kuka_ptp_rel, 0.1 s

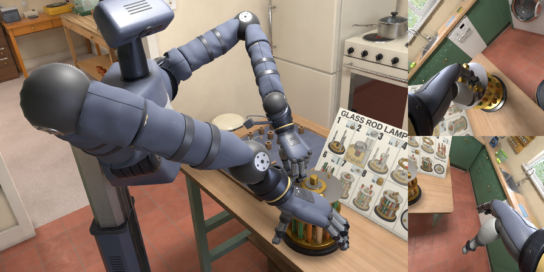R joints 7 136 -21 133 89 -22 47, 413 -372 340, 0 0 -100, 100 0 0, 96, tips 15 -12 123, 21 106 124, 4 106 125, -13 107 122, -28 104 102. L joints 111 27 -130 116 -111 21 -143, 447 7 205, 0 0 -100, -42 91 -1, 13, tips 14 -33 124, 23 -59 125, 6 -61 125, -10 -43 56, -22 -42 50. Torso joints 775. Base. Camera 287 -917 892, -8 87 -49, 99 3 -11

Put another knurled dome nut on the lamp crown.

R: PTP_REL {A1 0.02, A2 -0.02, A3 -0.05, A4 -0.01, A5 0.01, A6 0.02, A7 -0.05}
L: GRIP(11.2)
L: SET_thumb({thumb_x -0.5, thumb_y 6.1, thumb_z 1.5})
L: SET_index({index_x 0.5, index_y -3.1, index_z 1.0})
L: SET_middle({middle_x 0.0, middle_y -2.6, middle_z 1.0})
